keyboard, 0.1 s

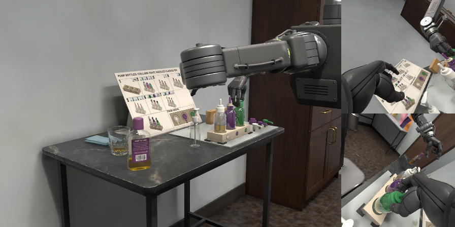R 285 258 1459, 1 100 2, -60 3 -80, 26, tips 13 20 104, 21 58 105, 5 59 105, -8 34 49, -18 34 45. L 82 174 1277, -7 77 64, 8 64 -76, 25, tips 6 -21 104, 17 -79 105, 5 -37 53, -9 -36 47, -17 -35 42. Base. Camera 397, 0 20 98, 100 1 0

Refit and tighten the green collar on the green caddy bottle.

R> s1 e8 x14 thumb 1 -1 0 middle 0 1 0 little 0 1 -1
